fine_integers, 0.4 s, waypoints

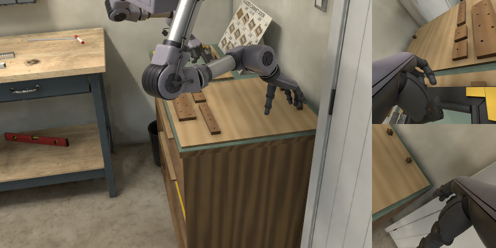R 257 -318 172, -1 -10 -100, 100 5 -2, 96, tips 15 -12 123, 26 105 124, 5 106 125, -16 106 122, -40 102 103. L 329 385 79, 3 -5 -100, -23 97 -6, 11, tips 16 -28 109, 22 -64 110, 5 -43 74, -11 -40 66, -27 -38 60. Base. Camera -613 -1240 843, 42 76 -51, 86 -50 -4
25657,-31768,17238,21244,22284,-1216,9600,1502,-1200,12308,2592,10545,12443,500,10621,12530,-1610,10621,12173,-3973,10204,10318,32930,38485,7944,-3661,30931,-887,1078,1572,-2810,10853,2245,-6430,10985,500,-4345,7428,-1130,-4008,6625,-2710,-3787,5958,0,0,0

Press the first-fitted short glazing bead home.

25669,-31763,17238,21251,22295,-1201,9600,1500,-1194,12310,2592,10539,12445,500,10616,12531,-1610,10615,12175,-3972,10200,10320,35080,38939,6572,678,31394,-104,1078,1584,-2795,10792,2257,-6433,10959,500,-4341,7353,-1132,-4007,6634,-2733,-3802,5919,2,1,-2
